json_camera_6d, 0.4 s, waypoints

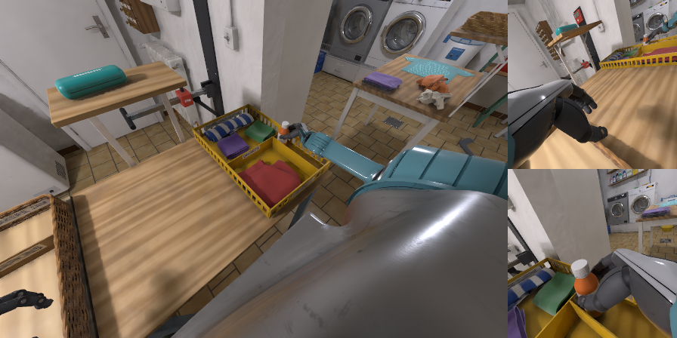R 139 -161 762, -70 0 71, 53 -66 53, 39, tips 15 20 124, 20 74 125, 4 74 125. L -408 287 314, 32 39 87, 15 88 -45, 41, tips 15 -19 125, 21 -75 125, 4 -75 125. Base. Head -40 52. Camera 587, 0 -62 -78
{"right": {"position": [0.139, -0.161, 0.762], "rotation": [-0.473, -0.749, -0.464, 0.530, -0.663, 0.529], "gripper": 0.039, "thumb": [0.015, 0.020, 0.124], "index": [0.020, 0.074, 0.125], "middle": [0.004, 0.074, 0.125]}, "left": {"position": [-0.408, 0.287, 0.314], "rotation": [0.936, -0.275, -0.221, 0.152, 0.880, -0.450], "gripper": 0.041, "thumb": [0.015, -0.019, 0.125], "index": [0.021, -0.075, 0.125], "middle": [0.004, -0.075, 0.125]}, "base": [0.000, 0.000, 0.000], "head": [-0.698, 0.899]}

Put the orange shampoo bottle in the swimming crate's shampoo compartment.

{"right": {"position": [0.139, -0.155, 0.770], "rotation": [-0.473, -0.749, -0.464, 0.531, -0.662, 0.528], "gripper": 0.024, "thumb": [0.016, 0.041, 0.119], "index": [0.019, 0.061, 0.122], "middle": [0.004, 0.066, 0.123]}, "left": {"position": [-0.408, 0.287, 0.314], "rotation": [0.936, -0.275, -0.221, 0.152, 0.880, -0.450], "gripper": 0.041, "thumb": [0.015, -0.018, 0.125], "index": [0.021, -0.075, 0.125], "middle": [0.004, -0.074, 0.125]}, "base": [0.000, 0.000, 0.000], "head": [-0.696, 0.898]}
